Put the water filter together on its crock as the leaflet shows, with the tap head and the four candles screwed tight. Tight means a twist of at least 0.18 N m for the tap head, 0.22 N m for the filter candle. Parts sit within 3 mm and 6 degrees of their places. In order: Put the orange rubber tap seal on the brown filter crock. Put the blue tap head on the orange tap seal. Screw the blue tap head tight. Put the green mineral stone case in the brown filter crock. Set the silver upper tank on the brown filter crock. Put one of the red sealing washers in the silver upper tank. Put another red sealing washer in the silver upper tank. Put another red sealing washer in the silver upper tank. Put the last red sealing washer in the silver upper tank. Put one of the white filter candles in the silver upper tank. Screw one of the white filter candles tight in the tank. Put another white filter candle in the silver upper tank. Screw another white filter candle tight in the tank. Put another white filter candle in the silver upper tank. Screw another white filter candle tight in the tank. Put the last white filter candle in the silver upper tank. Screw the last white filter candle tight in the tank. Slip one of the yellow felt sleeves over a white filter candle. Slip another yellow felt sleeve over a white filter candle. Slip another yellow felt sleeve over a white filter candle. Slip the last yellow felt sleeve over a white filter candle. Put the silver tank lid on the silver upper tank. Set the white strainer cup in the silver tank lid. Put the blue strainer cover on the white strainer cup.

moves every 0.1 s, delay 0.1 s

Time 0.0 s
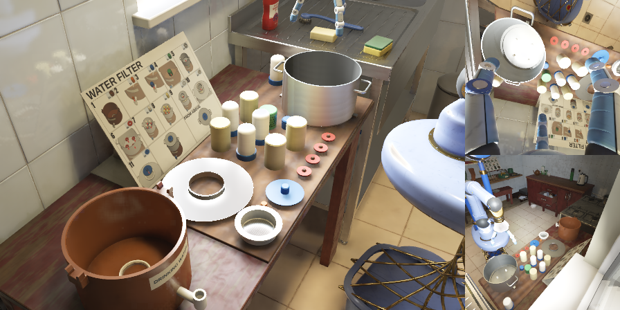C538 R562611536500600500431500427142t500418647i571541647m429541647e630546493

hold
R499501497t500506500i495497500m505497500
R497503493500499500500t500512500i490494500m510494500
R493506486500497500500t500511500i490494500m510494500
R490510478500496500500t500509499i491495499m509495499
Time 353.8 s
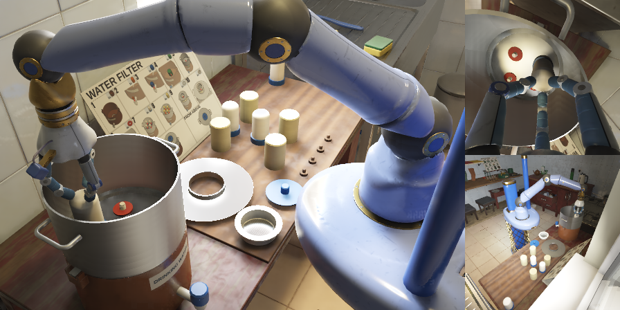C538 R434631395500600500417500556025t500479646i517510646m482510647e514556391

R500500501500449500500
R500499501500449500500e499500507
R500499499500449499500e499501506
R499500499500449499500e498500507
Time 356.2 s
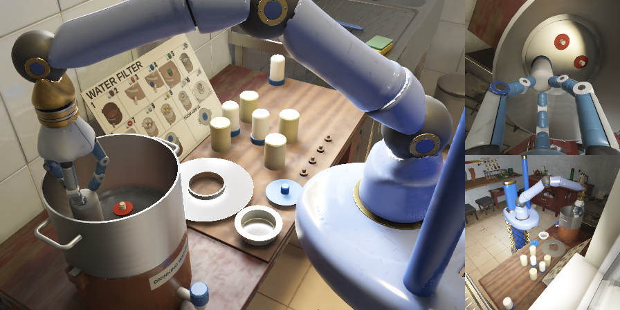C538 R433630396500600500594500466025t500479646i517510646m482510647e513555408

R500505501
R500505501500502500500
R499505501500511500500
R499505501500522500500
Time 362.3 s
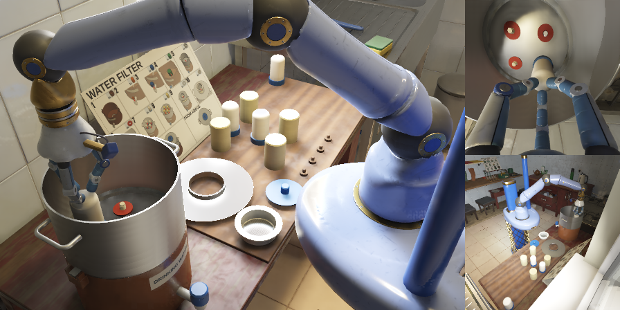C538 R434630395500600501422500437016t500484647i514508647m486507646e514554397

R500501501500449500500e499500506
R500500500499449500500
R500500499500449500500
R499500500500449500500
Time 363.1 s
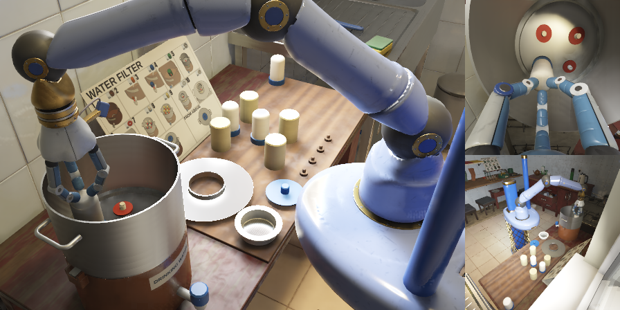C538 R433630396500600501561501421016t500484647i514508647m486507646e513555404

R501500501500460500500
R501500500500472500500
R501500500500485500500
R500500500500495500500
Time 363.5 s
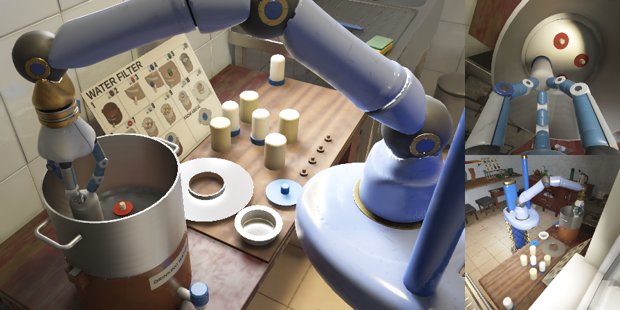C538 R433631396500600501593500464016t500484647i514508647m486507646e513555408

hold
hold
R500502500
R500504500
R501505500e500500497
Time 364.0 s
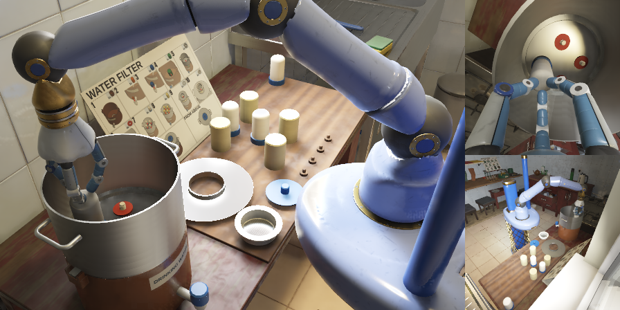C538 R433631396500600501594500466016t500484647i514508647m486507646e513555408

R501506500500502500500m499501501e500500496
R500506500500511500500
R500506501500522499500
R500506501500536499500
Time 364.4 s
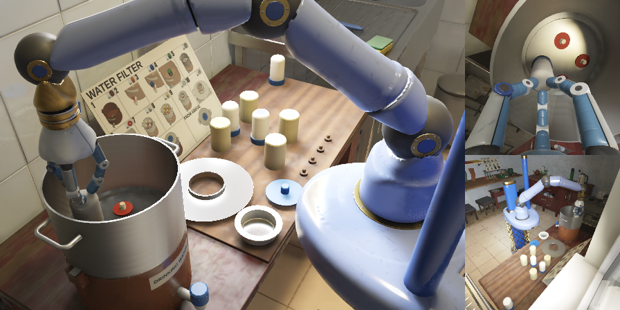C538 R433631395499600500591501459015t500484647i514508646m487508646e513555407

R500506501500547499500
R500506501500551499500m498501502
R500506501500552499500
R500506501500552499500
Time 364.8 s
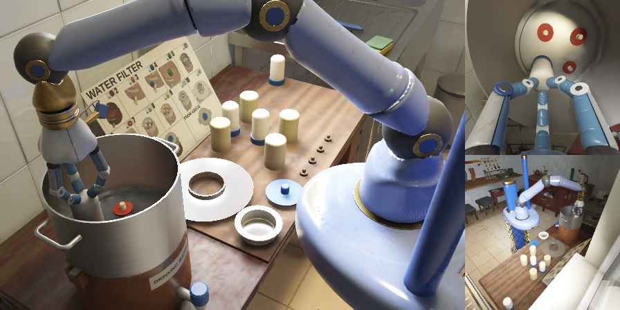C538 R434631395499600500549500413016t500484646i514508646m487508646e513555404

R500506501501552499500
R500506501501552499500m497500502
R501506501500552499500i499501500e499502487
R501506502500552499500
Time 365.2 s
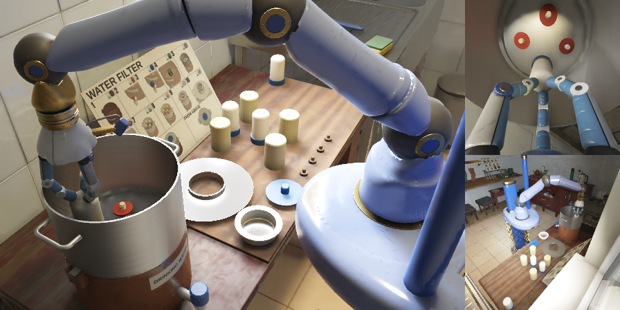C538 R434631395499600500474500403016t500484647i515507646m487509646e513555400

R501506502501552499500m497499502
R501506502500553499500m496498502
R501506501500552499500
R501505501500552498500i499500500m495497502
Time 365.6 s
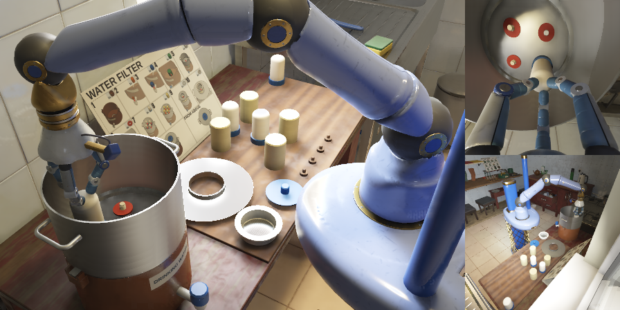C538 R434631395499600500414499450016t500484647i514508647m487510646e514555396

R501505501500553498500i498500500m495497503
R501505501500552499500m495496503
R501505500500552499500m494497503
R502505500500552499500i498499500m494497502e499505488
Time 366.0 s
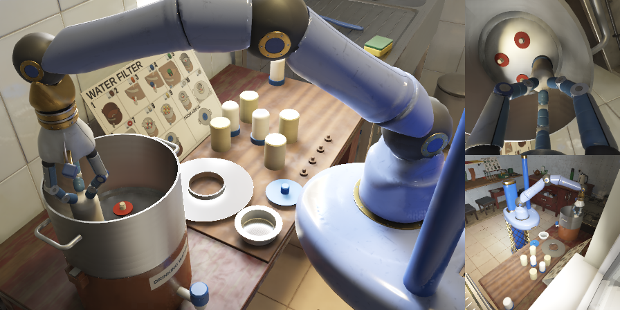C538 R434631395500600500403500525016t500484647i514509647m488509646e514556392

R502505500500553499500m493497502e500504487
R502505500500552499500e499504489
R501505501500552500500e499505490
R501505501500553500500i496502499
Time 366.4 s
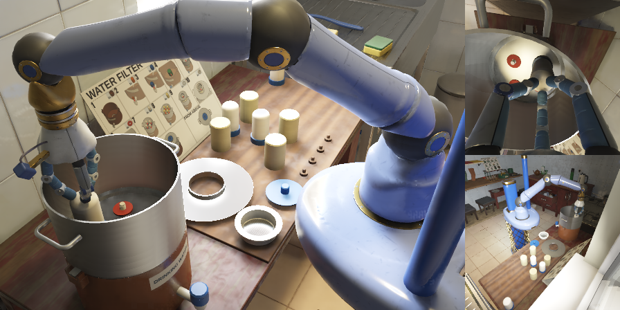C538 R433631394500600500449500586017t500484647i516506647m485509648e513557388

R502505500500552499500i496504499m497497500
R501505499499551499500m498497500
R501504499500552500500i496504500m500497499
R501504500500552500500m501497499
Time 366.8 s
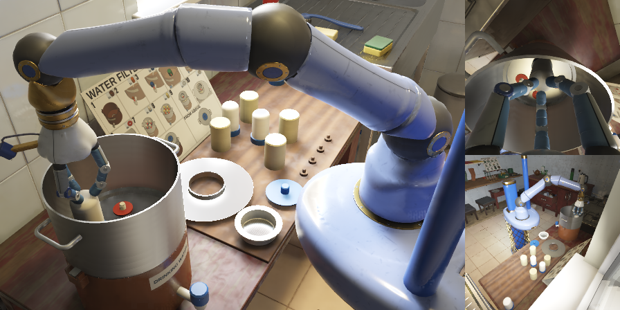C538 R433631395500600500524500597018t500484647i514507646m482508648e513559384

R500504499500550500500i497503500m502498499
R500504500500542499500m502498499
R500504499500530499500m502498499e498507492
R500504500500517500500m502498499
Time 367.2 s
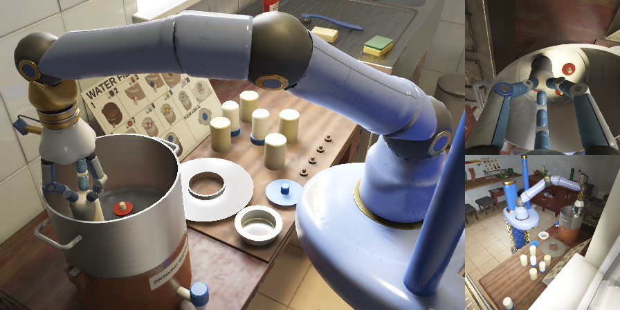C538 R433631395500600500582500558017t500484647i513508646m484508647e513561381

Rm503498499
R500504500i499502501
hold
Rm503498499
R500502499m504498499
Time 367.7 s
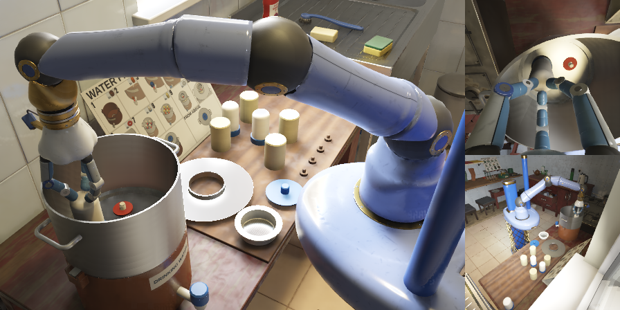C538 R433631395499600500589501545017t500484647i513508646m484508647e513562380

R500500499i500502501
R500497500
R500495500500499500500i500502500m503499498
R500496500500491500500i501500500m500501500
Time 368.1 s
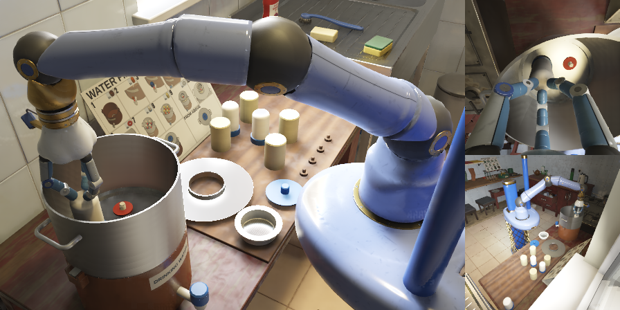C538 R433631395500600500589500545015t500484647i513510647m488506646e513561380

R500499500500481500500i501498499m498502500
R500500500500470500500
R500500500500462500500
R500500500500458500500
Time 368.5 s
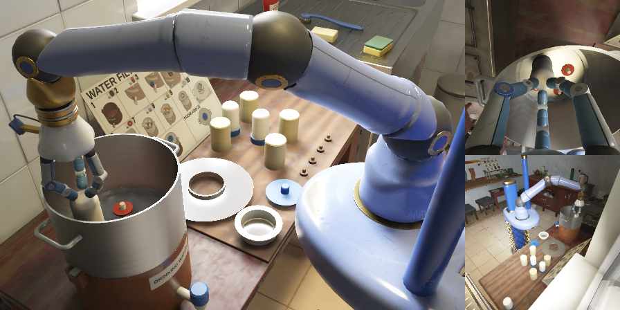C538 R433630395500600500568500573015t500484647i513508646m486508646e514560381

R501500500500460499500
R501500500500467500500
R500500500500476500500
R500499501500487500500
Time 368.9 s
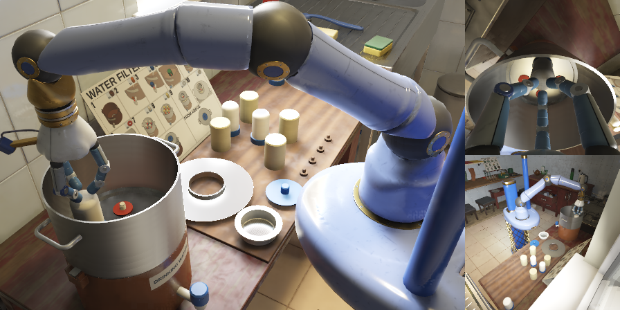C538 R433630395500600500520500598016t500484647i513508646m486508646e514558384

hold
R500500500
R500500500500500500500
hold
Rt500497500i503502500m497501500
R501500500499500501500t500491500i508505500m493504500
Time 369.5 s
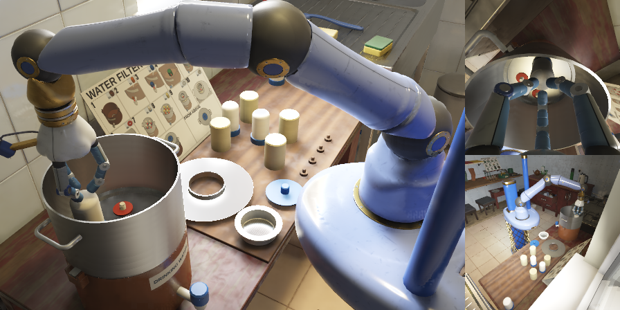C538 R433630395500600500512500599016t500484647i513508646m486508646e514558385

R501500500499500503500t500486500i512507501m488507501
R501500500499500504500t500484500i514508501m486508501
R501502500499500504500
R500504500i506503500
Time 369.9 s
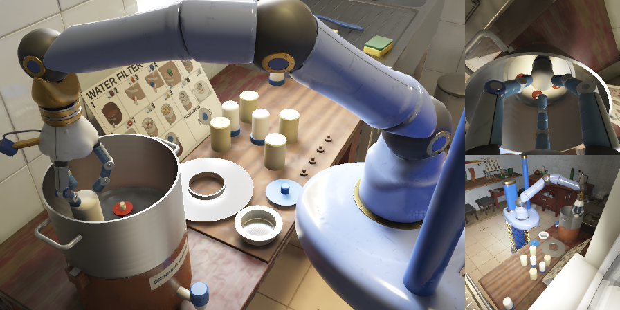C538 R433630395497600499512502599041t500470647i524514647m475514647e516556385

R500505500500500502500e502500495
R501507500
R501508500
R500508501
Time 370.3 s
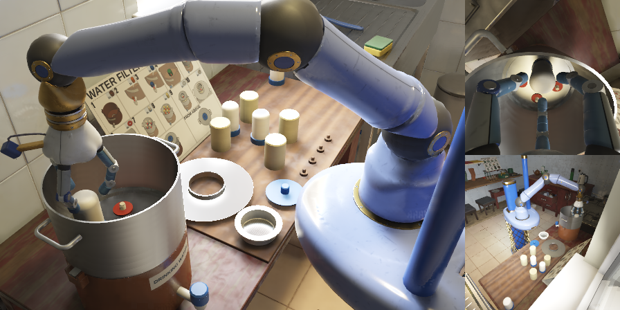C538 R433633395494600498512503599054t500465647i530517647m470517647e517555383

R500508500
R500507500
R500506500
R500504500
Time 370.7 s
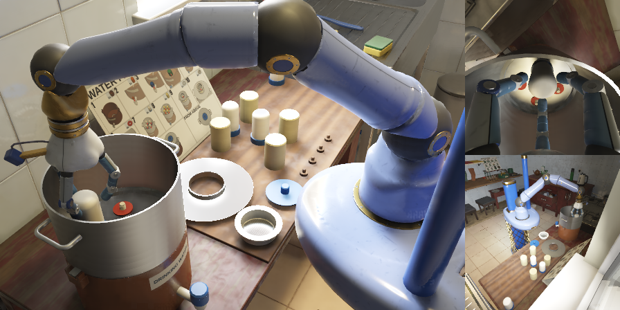C538 R433636395494600498512502599054t500465647i530517647m470517647e516556383

hold
hold
hold
Rt500505500i495497500m505497500
hold
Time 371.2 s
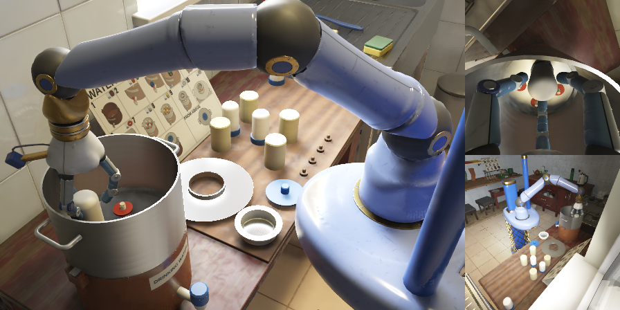C538 R433637395494600498512502599054t500465647i530517647m470517647e516556383

Rt500505500i495497500m505497500
Rt500500499i499500500m506497500
Rt500503499i496498498m504498498
Rt500507498i491495497m507496497
Rt500510497i487492495m511494495
Rt500510497i487492495m512493495
hold
R500500500500502500500
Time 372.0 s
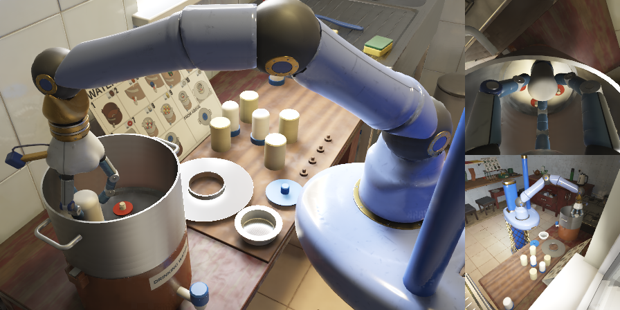C538 R433637395494600498512502599044t500469646i527515647m475514647e516556383

R501500500500504500500
R501500500500506500500
R500500500500508500500
R500500501500509500500
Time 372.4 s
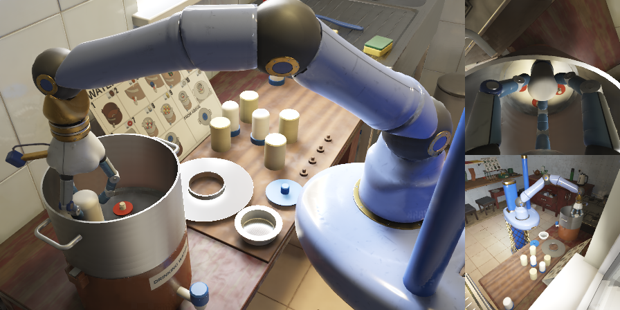C538 R433637395493600499518503598044t500469646i527515647m476515646e516556383

R500500501500509500500i486494495m509492496
R500500500500509500500
R500500500500510500500
R500501500500509500500
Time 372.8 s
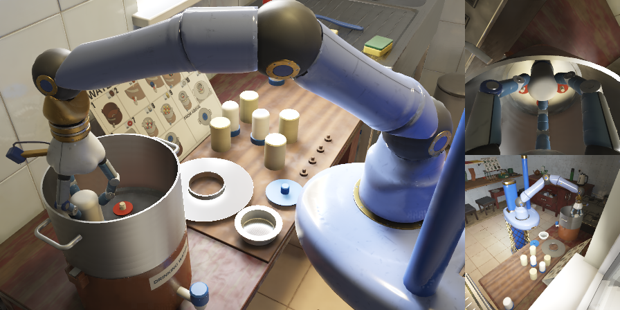C538 R433637395493600499530503595044t500469646i528514647m476515646e516557382

R500501500500507500500
R500501500500505500500
hold
Ri485496495m508490496
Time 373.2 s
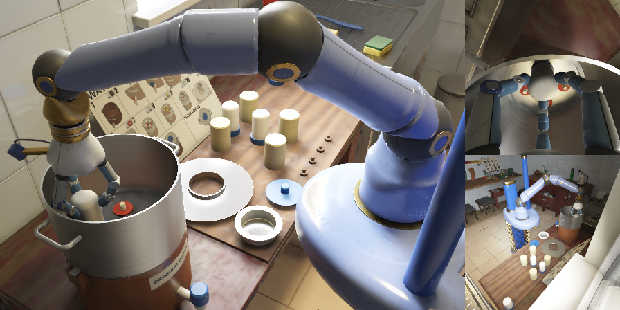C538 R433637395493600500540503592044t500469646i528514647m476516646e516557381

hold
hold
R500501501500503500500t500513496i480494493m511487494
R500500501500505500500t500514495i479494492m512486493
R500500501500507500500
